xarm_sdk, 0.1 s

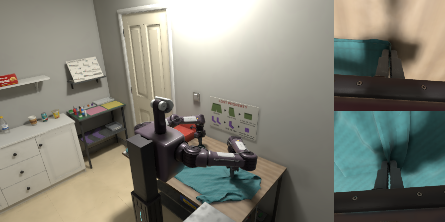R 477 -252 32, 0 1 -100, -61 -80 0, 3. L 678 184 37, 0 -7 -100, 100 -1 0, 3. Base. Camera -697 -884 1100, 63 68 -39, 71 -70 -7
right.set_servo_cartesian([477.1, -252.0, 31.9, -179.8, 0.3, -37.3])
right.set_gripper_position(27)
left.set_servo_cartesian([677.9, 183.7, 36.5, -179.8, 3.8, 89.4])
left.set_gripper_position(22)
base.move(0.0, 0.0, 0.0)

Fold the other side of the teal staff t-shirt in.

right.set_servo_cartesian([477.6, -251.9, 25.9, -180.0, -0.1, -37.3])
right.set_gripper_position(189)
left.set_servo_cartesian([677.7, 183.7, 36.5, -179.7, 3.8, 89.4])
left.set_gripper_position(45)
base.move(-0.1, 0.0, 0.0)
